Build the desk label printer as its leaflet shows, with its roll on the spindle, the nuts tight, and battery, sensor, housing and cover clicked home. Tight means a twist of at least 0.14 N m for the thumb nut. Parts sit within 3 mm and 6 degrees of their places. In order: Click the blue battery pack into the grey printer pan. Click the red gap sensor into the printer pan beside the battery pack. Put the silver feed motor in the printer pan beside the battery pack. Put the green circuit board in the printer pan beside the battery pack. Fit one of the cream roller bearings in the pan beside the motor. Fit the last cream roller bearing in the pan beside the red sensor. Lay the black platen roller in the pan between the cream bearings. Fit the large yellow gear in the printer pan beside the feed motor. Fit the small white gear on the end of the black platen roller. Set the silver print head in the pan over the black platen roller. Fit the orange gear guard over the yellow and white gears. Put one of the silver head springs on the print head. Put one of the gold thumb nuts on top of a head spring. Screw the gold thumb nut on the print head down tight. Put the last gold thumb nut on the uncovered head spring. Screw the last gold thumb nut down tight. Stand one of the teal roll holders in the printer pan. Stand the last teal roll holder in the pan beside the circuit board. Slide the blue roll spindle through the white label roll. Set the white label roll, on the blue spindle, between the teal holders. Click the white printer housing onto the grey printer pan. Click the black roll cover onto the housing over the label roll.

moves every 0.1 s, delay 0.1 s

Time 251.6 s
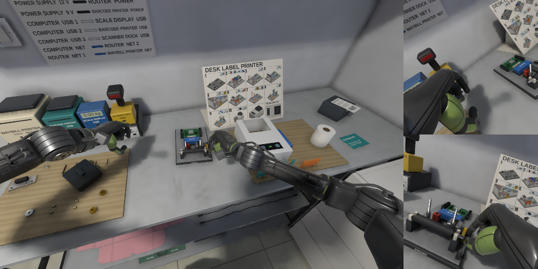C544 R509628369451581531485457589000t515538624i516556626m506544574r490541566l479539560e599595286 L437607350527594523493525403017t517476607i517430608m506456574r490460566l478461560e372564258 E500544

hold
R502498499 L496496496500502501500
R504497499 L490494492499504502500t500501500i500499500
R506492499 L481491487498507503500
R508486499 L473489482497509504500
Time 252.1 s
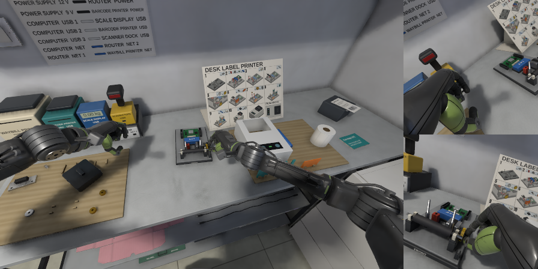C544 R510627368451581531485457589000t515538624i516556626m506544574r490541566l479539560e600594286 L434605348526594520489524404018t517476607i517430608m506456574r490460566l478461560e371562256 E500544

R510475500500500499500 L465489477496510504500
R511465500499499499500t500494500i499506500 L460489473496512505500
R514457499499499498500t500486500i499513500 L458490471497512505500
R518454499498499497500e518460505 L458492471498511505500
R525456498497498497500e520458500 L457495471498511505500
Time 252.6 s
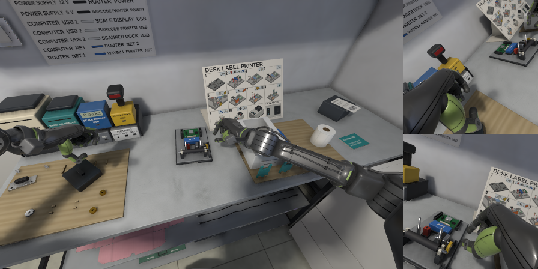C544 R516610368453583529483458589009t515530624i516564626m506544574r490541566l479539560e606584288 L412600334521597510468517407019t517477607i517429608m506456574r490460566l478461560e368554239 E500544

R532461497497498496500t500497500e522460493 L457497471498511505500
R540471496497498495500e523465486 L458501471498511505500
R546482496497497495500e523469481 L459505472498511505500
R549493496497497494500e521477478 L459510472498511505500
R550501496496497494500 L460515473498510505500
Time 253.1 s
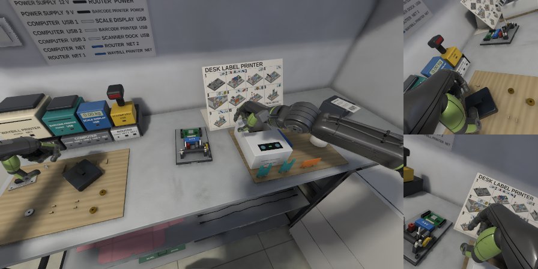C544 R537595367459588523476465590017t515524624i515569626m506544574r490541566l479539560e618563283 L388601319513599504449510415019t517477607i517429608m506456574r490460566l478461560e368548225 E500544

R545507496496497494500 L463522475498510506500
R537510496497497495500 L467529477499511506500
R526510497498498496500 L471534481499510505500
R516507498499499497500 L476537484499509505500
R508503499499499498500 L483536488500507504500
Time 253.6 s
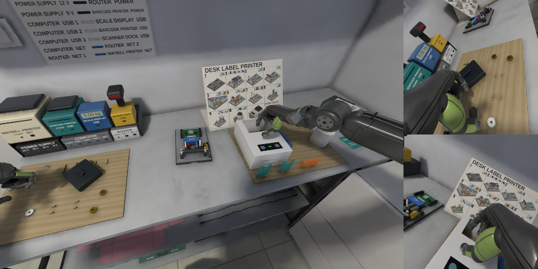C544 R557600365467593517469472591017t515524624i515569626m506544574r490541566l479539560e625559273 L369617307504600500433503426019t517477607i517429608m506456574r490460566l478461560e368548223 E500544

L489531492500505503500
L494522495500503502500
L498513497
L500504498500500501500
hold
